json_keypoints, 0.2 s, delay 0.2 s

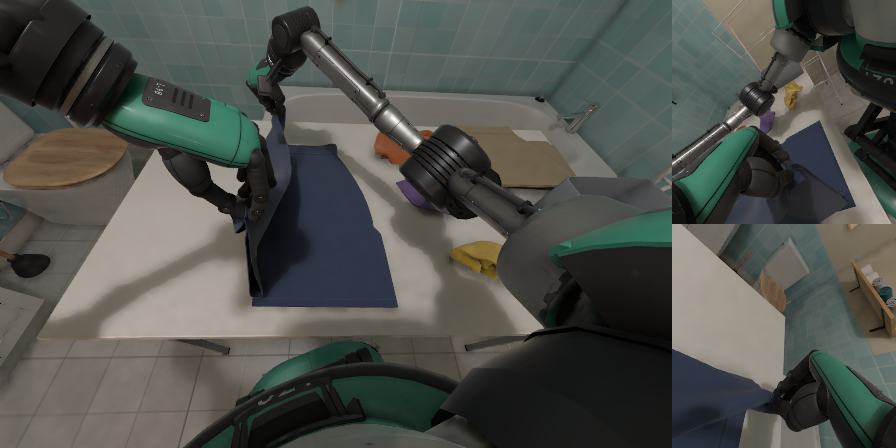R 709 -89 133, 23 -20 -95, 68 73 1, 0, tips 16 33 124, 21 48 125, 3 47 126, -12 48 122, -27 49 109. L 316 7 251, -1 1 -100, 10 100 1, 0, tips 16 -42 124, 22 -56 126, 2 -53 127, -13 -47 122, -27 -49 110. Base. Head -20 49. Camera 132 -27 468, 51 -23 -83, -34 -94 5
{"right": {"points": [681.6, -64.8, 247.0, 702.7, -96.0, 132.6, 716.2, -81.3, 132.8], "thumb": [15.9, 33.2, 123.7], "index": [21.2, 48.3, 125.0], "middle": [3.1, 47.5, 125.6], "ring": [-12.5, 47.5, 122.0], "little": [-27.2, 48.7, 109.5]}, "left": {"points": [317.5, 6.4, 370.7, 317.4, 17.3, 250.8, 315.4, -2.6, 250.7], "thumb": [15.7, -41.6, 124.1], "index": [21.5, -55.8, 125.6], "middle": [2.2, -52.6, 126.8], "ring": [-12.7, -47.1, 121.6], "little": [-27.2, -49.0, 109.6]}, "base": [0.0, 0.0, 0.000], "head": [-0.352, 0.851]}

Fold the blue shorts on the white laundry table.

{"right": {"points": [677.1, -91.3, 239.9, 695.1, -119.4, 124.2, 708.2, -104.3, 124.3], "thumb": [21.1, 75.2, 100.9], "index": [17.8, 23.7, 111.9], "middle": [5.7, 34.6, 117.7], "ring": [-12.5, 48.4, 122.0], "little": [-27.1, 48.7, 109.5]}, "left": {"points": [296.8, -38.8, 351.5, 296.9, -28.5, 231.5, 294.9, -48.4, 231.4], "thumb": [21.4, -83.0, 98.3], "index": [19.1, -31.4, 113.4], "middle": [5.1, -36.6, 117.9], "ring": [-12.4, -47.4, 121.9], "little": [-27.6, -49.4, 109.5]}, "base": [-0.1, -0.1, 0.000]}
